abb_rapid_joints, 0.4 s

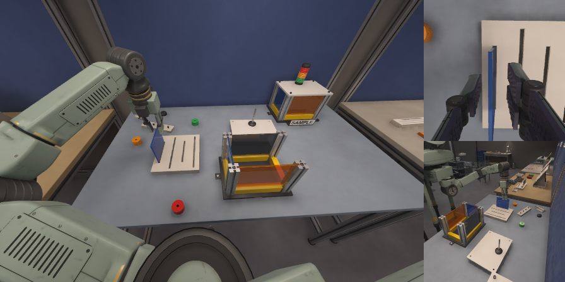R joints -64 103 71 102 77 99 -31, 717 78 141, 14 -3 -99, -21 -98 0, 28. Torso joints 617. Base. Camera 234 -22 500, 69 -19 -70, -27 -96 0
MoveAbsJ [-63.6,103.1,70.7,102.4,76.8,98.6,-30.6], vmax, fine, tool0;
g_MoveTo 28.0;
Set_torso [617.0];
Set_base [0.0,0.0,0.0];

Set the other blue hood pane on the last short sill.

MoveAbsJ [-64.5,100.5,73.8,105.8,79.6,95.7,-32.1], vmax, fine, tool0;
